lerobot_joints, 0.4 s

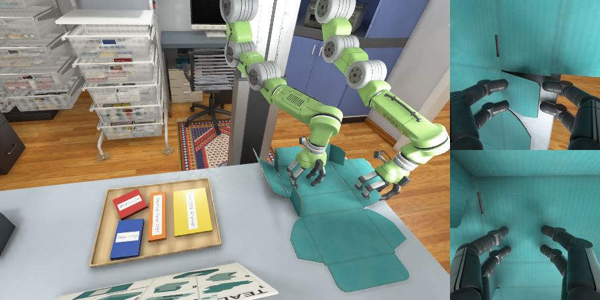R joints -19 13 55 25 37 -113 -35, 568 -29 898, 1 0 -100, -2 100 0, 51, tips 18 -33 147, 18 34 147, -18 34 147, -18 -32 147. L joints 6 41 24 18 49 -103 -64, 655 181 887, 0 -29 -96, -1 96 -29, 47, tips 18 31 130, 18 -32 131, -18 -32 131, -18 31 130. Torso joints 769. Base. Camera 1049 -426 1500, -74 16 -65, 17 98 5
{"right_j1.pos": -19.0, "right_j2.pos": 13.1, "right_j3.pos": 55.2, "right_j4.pos": 25.1, "right_j5.pos": 37.3, "right_j6.pos": -113.5, "right_j7.pos": -34.8, "right_grip.pos": 40, "right_thumb_x.pos": 18.1, "right_thumb_y.pos": -33.3, "right_thumb_z.pos": 146.8, "right_index_x.pos": 18.4, "right_index_y.pos": 33.6, "right_index_z.pos": 146.6, "right_middle_x.pos": -18.4, "right_middle_y.pos": 33.6, "right_middle_z.pos": 146.9, "right_ring_x.pos": -18.4, "right_ring_y.pos": -32.3, "right_ring_z.pos": 146.8, "left_j1.pos": 5.7, "left_j2.pos": 41.2, "left_j3.pos": 24.3, "left_j4.pos": 18.3, "left_j5.pos": 49.3, "left_j6.pos": -103.3, "left_j7.pos": -64.3, "left_grip.pos": 37, "left_thumb_x.pos": 18.4, "left_thumb_y.pos": 31.4, "left_thumb_z.pos": 130.3, "left_index_x.pos": 18.4, "left_index_y.pos": -31.6, "left_index_z.pos": 130.8, "left_middle_x.pos": -18.4, "left_middle_y.pos": -31.9, "left_middle_z.pos": 130.7, "left_ring_x.pos": -18.4, "left_ring_y.pos": 31.1, "left_ring_z.pos": 130.4, "t1.pos": 769.5, "forward.pos": 0.0, "left.pos": 0.0, "turn_left.pos": 0.0}

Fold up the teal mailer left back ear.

{"right_j1.pos": -19.2, "right_j2.pos": 13.5, "right_j3.pos": 52.8, "right_j4.pos": 24.9, "right_j5.pos": 36.0, "right_j6.pos": -111.2, "right_j7.pos": -35.5, "right_grip.pos": 58, "right_thumb_x.pos": 18.1, "right_thumb_y.pos": -35.7, "right_thumb_z.pos": 146.9, "right_index_x.pos": 18.4, "right_index_y.pos": 54.8, "right_index_z.pos": 148.0, "right_middle_x.pos": -18.4, "right_middle_y.pos": 31.6, "right_middle_z.pos": 145.9, "right_ring_x.pos": -18.4, "right_ring_y.pos": -38.3, "right_ring_z.pos": 147.8, "left_j1.pos": 2.2, "left_j2.pos": 39.0, "left_j3.pos": 29.7, "left_j4.pos": 18.1, "left_j5.pos": 49.7, "left_j6.pos": -105.9, "left_j7.pos": -58.7, "left_grip.pos": 37, "left_thumb_x.pos": 18.4, "left_thumb_y.pos": 31.8, "left_thumb_z.pos": 130.9, "left_index_x.pos": 18.4, "left_index_y.pos": -31.4, "left_index_z.pos": 130.8, "left_middle_x.pos": -18.4, "left_middle_y.pos": -31.3, "left_middle_z.pos": 131.0, "left_ring_x.pos": -18.4, "left_ring_y.pos": 31.7, "left_ring_z.pos": 130.7, "t1.pos": 768.1, "forward.pos": 0.0, "left.pos": -0.1, "turn_left.pos": 0.0}
